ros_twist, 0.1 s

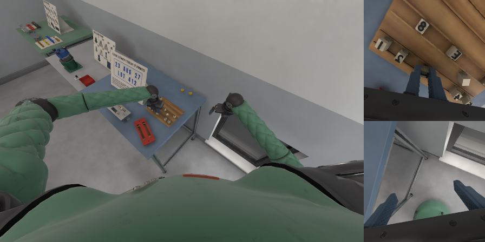R 583 -311 107, 28 8 -96, -18 -97 -14, 110. L 703 125 35, 0 0 -100, -36 -93 0, 15. Base. Camera 131 -8 798, 52 -5 -85, -10 -99 0

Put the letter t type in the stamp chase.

right_twist: {linear: {x: 0.000, y: 0.000, z: 0.000}, angular: {x: 0.00, y: 0.00, z: 0.00}}
right_gripper: {position: 0.110}
left_twist: {linear: {x: 0.001, y: 0.006, z: 0.080}, angular: {x: 0.00, y: 0.00, z: 0.00}}
left_gripper: {position: 0.009}
cmd_vel: {linear: {x: 0.000, y: 0.000}, angular: {z: 0.00}}
